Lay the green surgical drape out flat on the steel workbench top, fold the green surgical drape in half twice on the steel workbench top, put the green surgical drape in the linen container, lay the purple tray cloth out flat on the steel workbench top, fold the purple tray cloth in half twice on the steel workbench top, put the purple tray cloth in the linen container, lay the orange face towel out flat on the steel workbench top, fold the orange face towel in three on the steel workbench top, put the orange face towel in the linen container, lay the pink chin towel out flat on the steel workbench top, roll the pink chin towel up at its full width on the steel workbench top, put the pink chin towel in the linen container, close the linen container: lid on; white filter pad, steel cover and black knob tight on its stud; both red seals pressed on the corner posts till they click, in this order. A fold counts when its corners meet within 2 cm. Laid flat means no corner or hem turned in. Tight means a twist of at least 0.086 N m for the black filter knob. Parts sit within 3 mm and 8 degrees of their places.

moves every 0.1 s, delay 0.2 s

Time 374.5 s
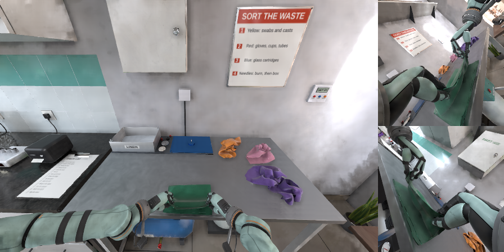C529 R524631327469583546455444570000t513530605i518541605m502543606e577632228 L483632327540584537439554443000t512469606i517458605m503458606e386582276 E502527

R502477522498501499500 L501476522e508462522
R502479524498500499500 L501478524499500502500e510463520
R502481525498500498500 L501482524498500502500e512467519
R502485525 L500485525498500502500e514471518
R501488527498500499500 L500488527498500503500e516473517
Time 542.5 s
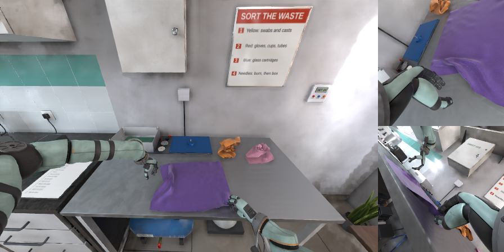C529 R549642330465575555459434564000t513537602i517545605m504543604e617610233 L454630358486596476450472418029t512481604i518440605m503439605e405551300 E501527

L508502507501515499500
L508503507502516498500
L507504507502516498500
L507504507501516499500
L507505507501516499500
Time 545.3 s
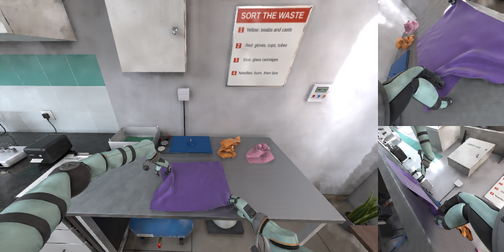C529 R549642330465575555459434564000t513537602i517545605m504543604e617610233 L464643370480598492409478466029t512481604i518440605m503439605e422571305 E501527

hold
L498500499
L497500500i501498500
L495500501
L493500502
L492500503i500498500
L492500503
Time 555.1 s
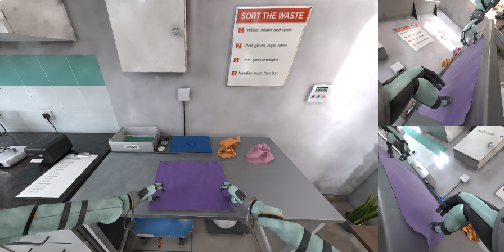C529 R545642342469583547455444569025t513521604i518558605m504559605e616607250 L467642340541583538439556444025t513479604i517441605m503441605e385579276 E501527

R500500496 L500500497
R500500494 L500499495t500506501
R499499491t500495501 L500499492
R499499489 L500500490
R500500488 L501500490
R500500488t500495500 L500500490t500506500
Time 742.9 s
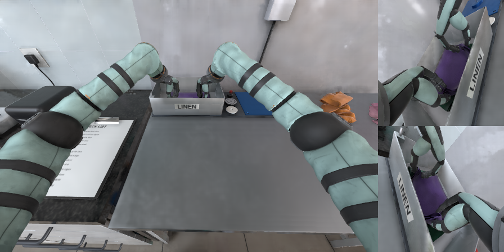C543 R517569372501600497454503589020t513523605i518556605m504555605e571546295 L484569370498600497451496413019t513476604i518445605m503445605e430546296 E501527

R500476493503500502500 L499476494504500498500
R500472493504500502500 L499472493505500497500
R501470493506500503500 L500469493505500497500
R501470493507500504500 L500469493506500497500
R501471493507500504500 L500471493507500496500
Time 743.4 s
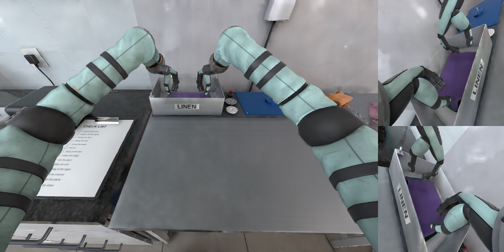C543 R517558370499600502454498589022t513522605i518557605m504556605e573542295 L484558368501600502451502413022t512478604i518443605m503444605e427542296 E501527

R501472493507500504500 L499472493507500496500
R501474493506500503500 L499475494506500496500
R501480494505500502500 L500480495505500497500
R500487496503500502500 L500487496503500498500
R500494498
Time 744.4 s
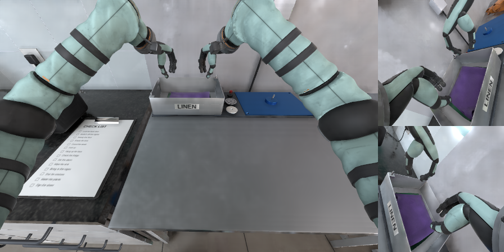C543 R518540367491598517455480587022t513522605i518557605m504556605e579537293 L484540365510598517452519414022t512478604i518443605m503444605e422537294 E501527

R500498498 L500499498
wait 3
R500499498
Re499498499 L500499499e501498499
R500499499e499496498 Le501496498
Re498496497 L500499498e501496497
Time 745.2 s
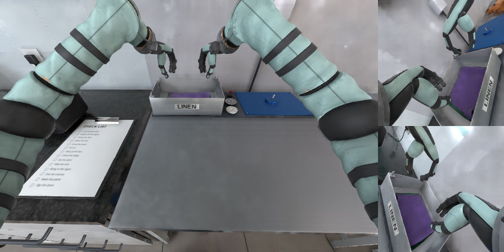C543 R518541366491598517455481587022t513522605i518557605m504556605e579538293 L484541365510598516452519414022t512478604i518443605m503444605e421537294 E501527

R500500498e498497497 L500500498e502497497
Re498496496 Le503496496
R501501499e497495495 Le503495496
Re497493494 Le503493495
Re496492494 Le504493494
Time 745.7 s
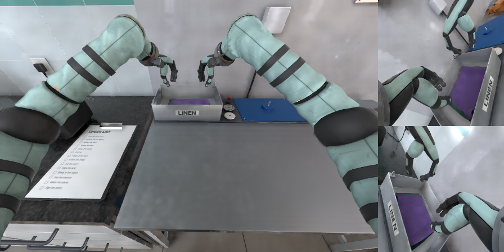C541 R518547370491598517455480587022t513522605i518557605m504556605e580541295 L484548369510598517452519414022t512478604i518443605m503444605e421541296 E501527

Re496491493 Le504492494
Re495491493 Le504491493
Re495490493 Le504490493
Re495489493 Le504489493
Re494490493 Le505490493
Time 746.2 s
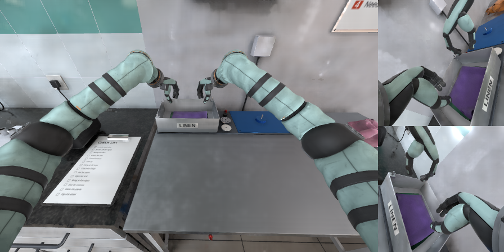C538 R518561378491598517455480587022t513522605i518557605m504556605e580550299 L484561377510598517452519414022t512478604i518443605m503444605e422549299 E501527

Re494489493 Le506490493
Re494489493 Le506490493
Re493489493 Le506490494
Re493488493 Le506489494
R500498498e493488494 Le506489494
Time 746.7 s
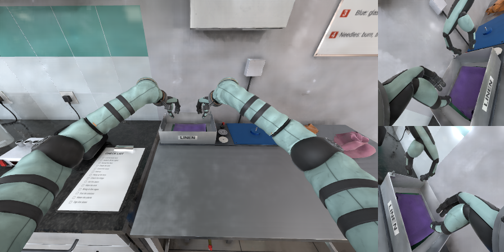C534 R518576386491598517455481587022t513522605i518557605m504556605e578557301 L484577385510598516452519414022t512478604i518443605m503444605e424557303 E501527

Re493489494 L500499498e507489494
Re492489494 Le507489494
Re492488494 Le508488494
Re492487494 L500498498e508488495
Re491487495 Le508488495
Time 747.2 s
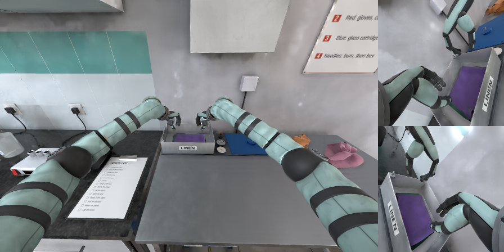C531 R518589392491598517455481587022t513522605i518557605m504556605e575563304 L484590391510598516452519414022t512478604i518443605m503444605e426563305 E501527

Re492489495 Le508489496
R500498499e493491496 Le507491497
R500498498e493493497 Le506494498
Re495494498 Le505494498
Re495494499 L500496499e505495499
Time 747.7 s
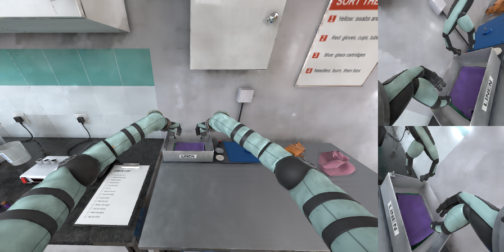C530 R518599396491598517455480587022t513522605i518557605m504556605e573568305 L484599394510598516452519414022t512478604i518443605m503444605e428568307 E501527

R500497498 Le504497499
hold
L500498498
hold
L500497498
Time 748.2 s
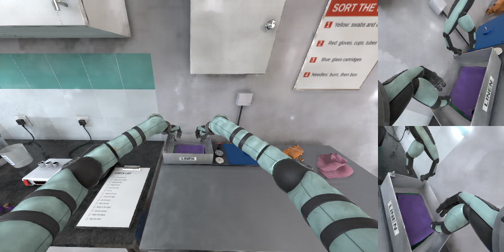C529 R518602397491598517455481587022t513522605i518557605m504556605e572569306 L484602395510598516452519414022t512478604i518443605m503444605e429569307 E501527

hold
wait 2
B500495500
B499487500
B499480500
B499472500
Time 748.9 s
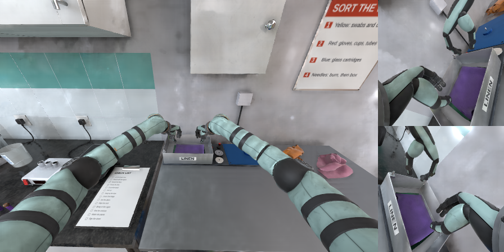C529 R518601397491598517455481587022t513522605i518557605m504556605e573568305 L485602395510598516452519414022t512478604i518443605m503444605e430569307 E501527

B498464500
B498458500
B498452500
B497447500
B497442500
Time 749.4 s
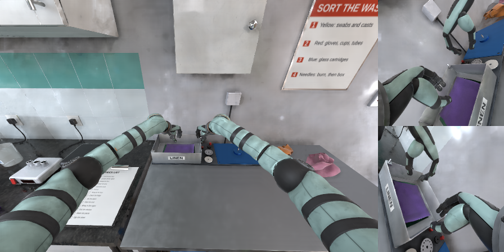C529 R518601397491598517455480587022t513522605i518557605m504556605e570568306 L485601395510598517452519414022t512478604i518443605m503444605e427569307 E501527

B497438500
B496434500
B496432500
B497431500
B497430500
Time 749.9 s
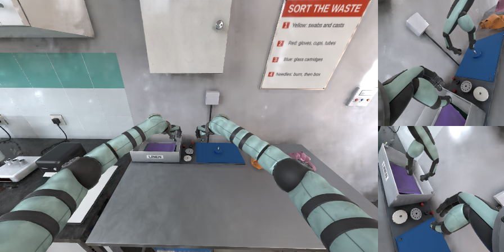C529 R518601396491598517455481587022t513522605i518557605m504556605e569568306 L484602395510598516452519414022t512478604i518443605m503444605e426569307 E501527

B496431500
B496432500
B497434500
B497437500
B497440500
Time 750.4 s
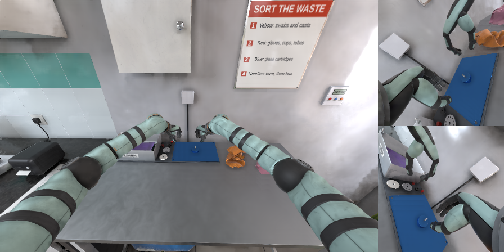C529 R518601397491598517455480587022t513522605i518557605m504556605e572568306 L484601395509598517452519414022t512478604i518443605m503444605e429569307 E501527

B497445500
B497451500
B498457500
B498462500
R497498499 B498470500
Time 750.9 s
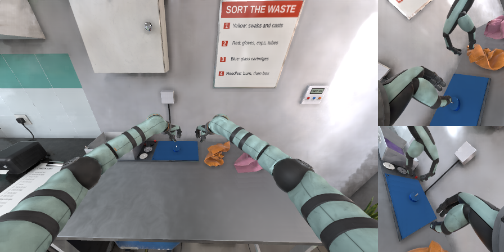C529 R517601397490598517455480587022t513522605i518557605m504556605e571568306 L484601395509598517452519414022t512478604i518443605m503444605e428569307 E501527

B499478500
B500485500
B500493500
hold
hold
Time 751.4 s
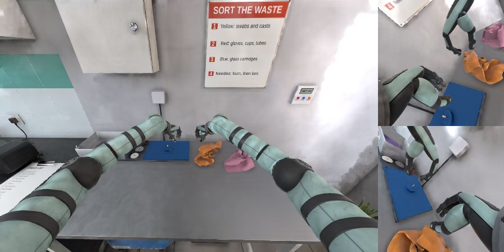C529 R517601397490598517455480587022t513522605i518557605m504556605e570568306 L483601395509598517452519414022t512478604i518443605m503444605e427569307 E501527

hold
hold
hold
hold
hold
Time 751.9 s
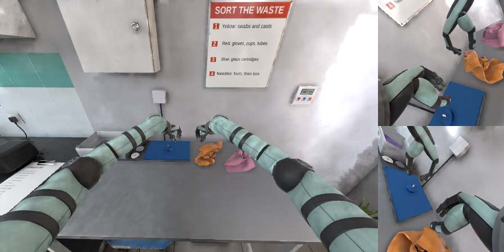C529 R518601397491598517455480587022t513522605i518557605m504556605e572568306 L484601395510598517452519414022t512478604i518443605m503444605e429569307 E501527

hold
hold
hold
L500497498
R501497498e499503502 Le501503502
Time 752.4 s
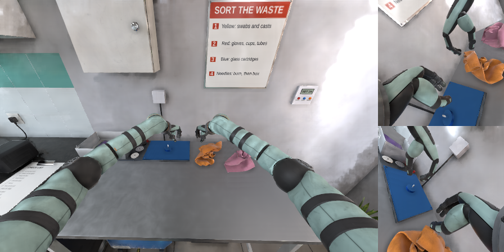C529 R518601397491598517455480587022t513522605i518557605m504556605e572568305 L484602395510598516452519414022t512478604i518443605m503444605e429569307 E501527

Re500505503
Re500506503 Le500506503
Re501505503 L500496499e500505503
Re502507504 Le499507504
R500497498e502509505 Le499509505
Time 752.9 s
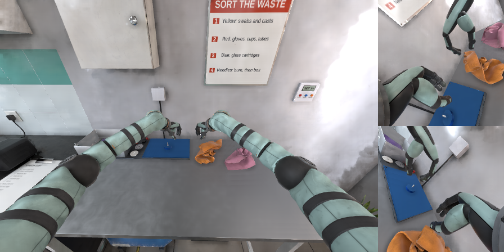C530 R518597395491598517455480587022t513522605i518557605m504556605e573566305 L484598394510598516452519414022t512478604i518443605m503444605e428567306 E501527

Re501510505 Le499510505
Re502510505 Le499510505
Re502511506 Le498510506
R500497498e503512507 L500496498e498511507
Re503512507 Le498512507
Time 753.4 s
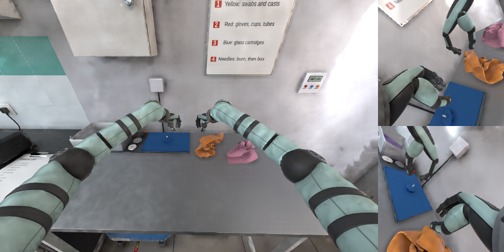C532 R518587391491598517455480587022t513522605i518557605m504556605e575561303 L484588390510598516452519414022t512478604i518443605m503444605e426562304 E501527

R500497498e502512507 Le499512507
Re501512507 Le499512507
Re501512508 Le499512508
Re501512508 Le499512508
Re500513508 Le500513508
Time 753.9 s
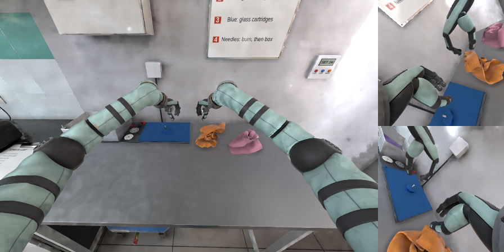C535 R518572384491598517455480587022t513522605i518557605m504556605e578555301 L484572383510598517452519414022t512478604i518443605m503444605e423554302 E501527

Re500512508 Le500512508
Re500512508 Le500512508
Re499513509 Le501513509
R500498498e499513509 L500498498e501513509
Re499513509 Le502513509
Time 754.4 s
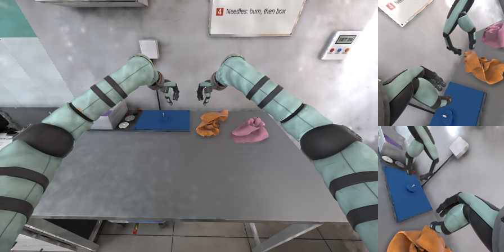C538 R518559377491598517455480587022t513522605i518557605m504556605e579547297 L484559376510598517452519414022t512478604i518443605m503444605e422547298 E501527

Re498512508 Le502512509
Re498510507 L500499499e502510508
R500499498e498509506 Le503509507
Re497508505 L501499498e503508506
Re497507505 Le503507505
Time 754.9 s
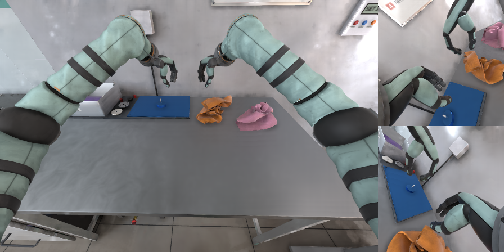C541 R518545369491598517455480587022t513522605i518557605m504556605e580539294 L484546368510598517452519414022t512478604i518443605m503444605e421539295 E501527

R501500499
Re497505503 L500500499e503506503
L500500499e503505503
hold
hold
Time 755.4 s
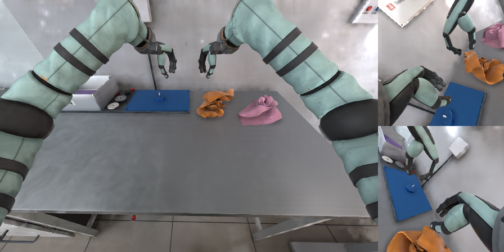C543 R518540366491598517455480587022t513522605i518557605m504556605e580536293 L484540365510598517452519414022t512478604i518443605m503444605e421536293 E501527

L500499498
hold
hold
R505498495 L506503500501502499500m500499500
R511496491501499501500 L513507502503504497500t500502500i500498500m500498500
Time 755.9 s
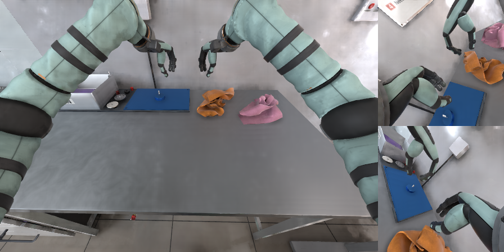C543 R518539366491598517455480587022t513522605i518557605m504556605e580536293 L484540365510598517452519414022t512478604i518443605m503444605e421536293 E501527

R519494486502498501500 L522511503506507495500
R525492482502498501500 L529514504508510493500t500503500i500498500m500498500
R527492481502497501500 L531516505509511492500
R526492482502497501500 L529516505509512492500t500502500i500498500m500498500
R525494483501497501500 L526516505509512492500m500498500
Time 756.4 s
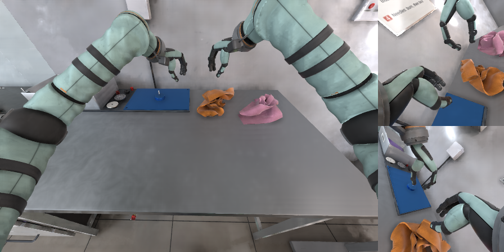C543 R528536359488597521453476585022t513522605i518557605m504556605e592538288 L496546368522594525443534425027t512480604i518441605m503441605e425545295 E501527

R525494484501497501500 L524516505509511491500t500502500i500497500m500497500
R524494484502497501500 L521515504509511491500
R522496485502497501500m500501500 L518514503509511492500t500503500m500498500
R521497486501497501500 L514514503508510492500
R521498486501497501500t500499500i500501500 L511514503507509492500i500499500
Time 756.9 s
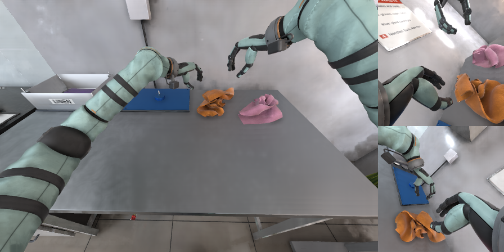C543 R540534351485596524449472581022t513522605i518557605m504556605e604540282 L509554371540585532435552444031t512482604i518438605m503438605e429556296 E501527

R520499487501497501500m500501500 L509513502506507493500
R520499488501497501500t500498500i500502500m500501500 L508512502505505494500m500499500
R519499488501496501500m500501500 L507512502504504494500
R517499489501496501500t500498500m500502500 L507511501504505494500i500499500
R516500490501497501500 L506511500503505494500
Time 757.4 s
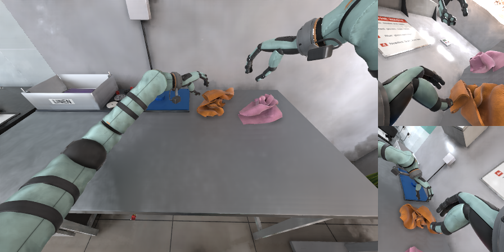C543 R553534344481595526445468577025t513521605i518558605m504558605e616543272 L516562374557574535437567461035t512484604i518437605m503437605e436569294 E501527

R494498502500501500500 L498499499500500500500
R486497506499502499500
hold
hold
hold
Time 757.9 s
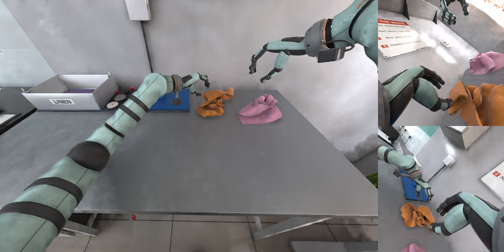C543 R553534344481595526444468576027t512519604i518559605m504560605e616543272 L516562374557574535437567462035t512484604i518436605m503437605e436569295 E501527

Le499495501
Le492485503
L499497498e487477504
Le488474504
Le491475503
Le494476502
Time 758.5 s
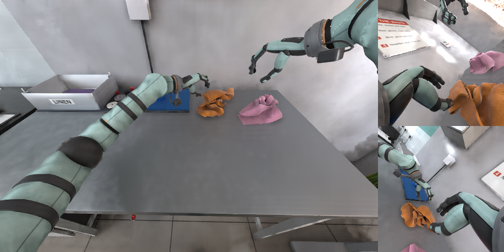C543 R553534344481595526444468576027t512519604i518559605m504560605e616543271 L516563374557574535437567462035t512484604i518436605m503437605e432564295 E501527

Le497478502
Le499481501
L499498499
hold
hold
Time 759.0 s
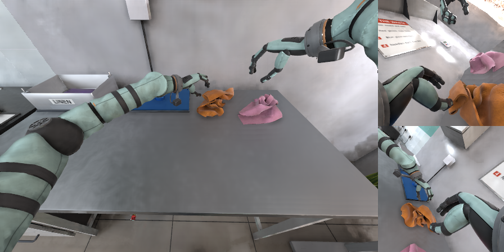C543 R553534344481595526444468576027t512519604i518559605m504560605e616543272 L516563374557574535437567461035t512484604i518436605m503437605e428550296 E501527

L499499498t501501500m500499500
L500501498
L502504499t500502500i500499500e506505501
L505507500500500499500m500499500e509509501
L506508501500501499500i500498501m500499500e512514501
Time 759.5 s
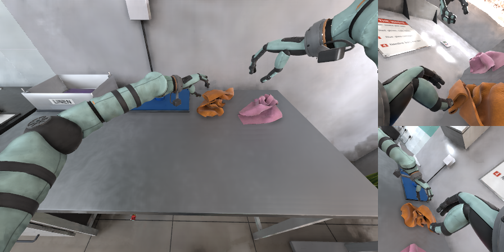C543 R553534344481595526444468576027t512519604i518559605m504560605e616543272 L516563374557574535437567462036t513485604i518436605m503436605e428550296 E501527

L507507501501501499500e513514501
L507505502t500501500i500499500
L507502502
L506501502
L506500502
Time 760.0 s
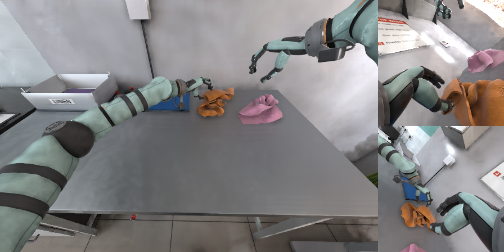C543 R553534344481595526444468576027t512519604i518559605m504560605e616543271 L520568376559573535437568463039t512486604i518434606m503435605e433554297 E501527

L507499503t500499500m500501500
L507499503i500501500
L507499502
L504498501
L502498500
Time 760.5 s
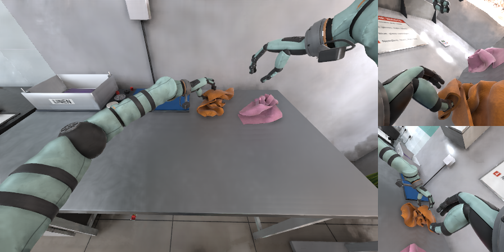C543 R553534344481595526444468576027t512519604i518559605m504560605e616543271 L524569378559573535437568463038t512486604i518435605m503435605e439555297 E501527

L500498499
hold
hold
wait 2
L498498497
hold
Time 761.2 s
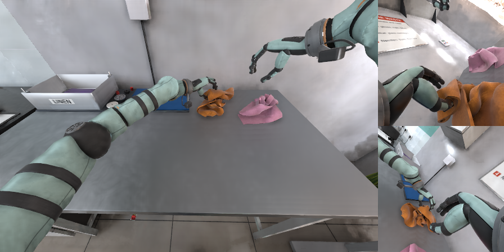C543 R553534344481595526444468576027t512519604i518559605m504560605e616543271 L526569379559573535437568463038t513486604i518435605m503436605e442555297 E501527

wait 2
L499497498t500498500i500501500m500501500
L499495498t501494500i500504500m500503500
L498495497t500496500i500505500m500505500
L497496497t500494500i500507500m500505500
L496498497t500497500m500505500
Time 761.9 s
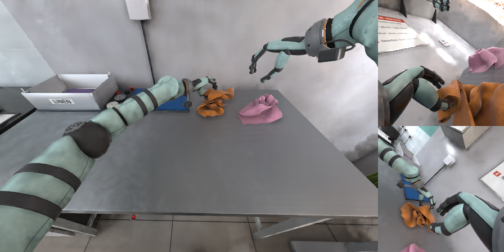C543 R553534344481595526444468576027t512519604i518559605m504560605e616543271 L525568379559573535437568463033t513483604i518437605m503437605e441555297 E501527

L495500496t500494500i500506500m500507500
L495502495t500490500i500510500m500511500
L496501496t500497500i500505500m500506500
L497500497t500497500i500505500m500506500
L498499497t500496500i500506500m500506500
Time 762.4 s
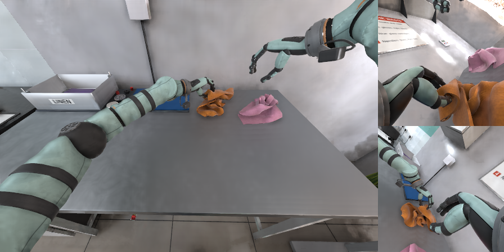C543 R553534344481595526444468576027t512519604i518559605m504560605e616543271 L524569378559573535437568463018t513476604i518446605m503446606e439555297 E501527

L498498497t500496500
Lt500496500i500506499m500506499
Lt500495500i500507499m500506499
Lt500495500m500506499
Lt500494500i500506499m500506500
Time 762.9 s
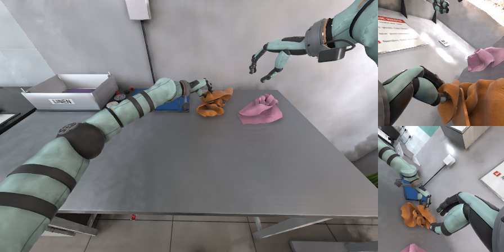C543 R553534344481595526444468576027t512519604i518559605m504560605e616543271 L523569378559573535437568463005t513472605i518454606m503455606e438556297 E501527

Lt500497499i499506498
Lt501490497m501504498
Lt501482494i498510496m501506496
Lt502475492i498513495m501508495
Lt502475491i498514494
hold
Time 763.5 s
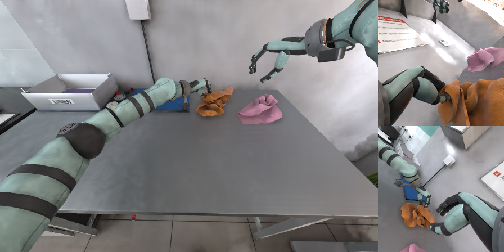C543 R553534344481595526444468576027t512519604i518559605m504560605e616543272 L523569378559573535437568463003t512473606i518457606m503458606e438556297 E501527

hold
Lt503475491m503510495
hold
L499495498499499500500
L499491498498498502500
L500484496498495504500
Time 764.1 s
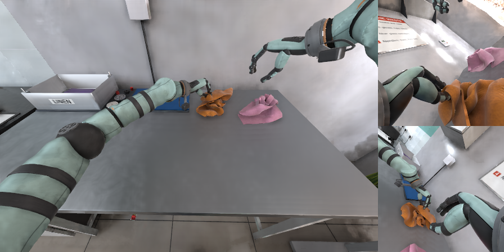C543 R553534344481595526444468576027t512519604i518559605m504560605e616543272 L523569378559573535437568463002t513472606i520458605m502458607e438556297 E501527

L500479494497493505500
L499475492496493506500
L499474491495492506500
L498473491496492505500
L497472490497493504500e512449487
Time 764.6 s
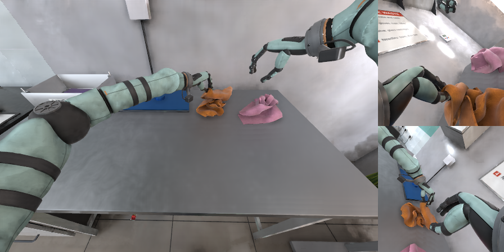C543 R553534344481595526444468576027t512519604i518559605m504560605e616543271 L523561376550579536437562453002t513473606i520458605m503458607e436538297 E501527

Re499500501 L496471488498493503500e513451484
L495470485499493503500
L494471482498494502500
L493468481498494502500
L491467479499493502500
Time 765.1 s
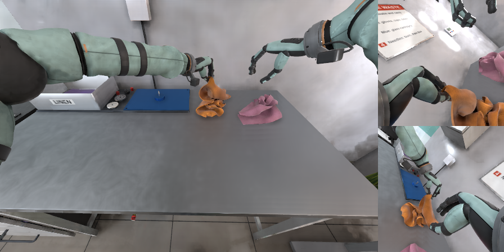C543 R553534344481595526444468576027t512519604i518559605m504560605e616543271 L522547371540583538441555442002t512473606i520459605m503458607e441508289 E501527

L491466477499493502500
R499498498 L493472480499495502500
L495480486499496501500
L497489492
hold
